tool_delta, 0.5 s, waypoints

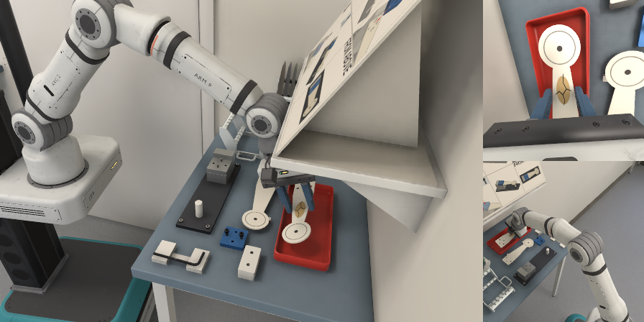R 149 501 556, 39 92 -10, -89 40 23, 39. Camera 553, 2 57 82, 100 -4 0

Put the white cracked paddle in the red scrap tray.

R499491530500500500493
